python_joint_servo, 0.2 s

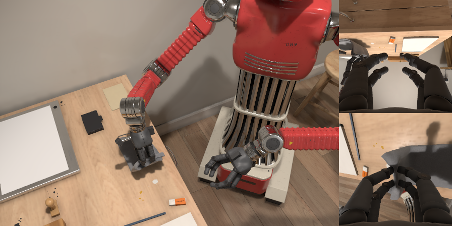R joints 45 35 -13 90 -129 101 -30, 612 -344 703, 22 21 -95, -67 -68 -30, 1, tips 18 -7 146, 18 10 146, -18 11 146, -18 -6 148. L joints 77 25 -83 98 40 -40 -55, 633 -81 749, 53 -62 -57, 76 64 0, 34, tips 19 25 146, 18 -25 147, -18 -25 147, -18 25 147. Torso joints 269. Camera 1215 30 1793, -59 -26 -76, -35 93 -4
right.servo_j([0.785, 0.612, -0.234, 1.576, -2.257, 1.756, -0.528])
right.gripper.move(0.001)
right.move_thumb(0.018, -0.007, 0.146)
right.move_index(0.018, 0.010, 0.146)
right.move_middle(-0.018, 0.011, 0.146)
right.move_ring(-0.018, -0.006, 0.148)
left.servo_j([1.342, 0.441, -1.451, 1.707, 0.694, -0.695, -0.962])
left.gripper.move(0.034)
left.move_thumb(0.019, 0.025, 0.146)
left.move_index(0.018, -0.025, 0.147)
left.move_middle(-0.018, -0.025, 0.147)
left.move_ring(-0.018, 0.025, 0.147)
torso.move(0.269)

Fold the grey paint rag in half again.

right.servo_j([0.655, 0.685, -0.101, 1.671, -2.130, 1.669, -0.562])
right.gripper.move(0.000)
right.move_thumb(0.018, 0.020, 0.129)
right.move_index(0.018, -0.028, 0.120)
right.move_middle(-0.018, -0.030, 0.119)
right.move_ring(-0.018, 0.033, 0.117)
left.servo_j([1.342, 0.441, -1.452, 1.705, 0.695, -0.694, -0.963])
left.move_thumb(0.019, 0.026, 0.146)
left.move_index(0.018, -0.025, 0.146)
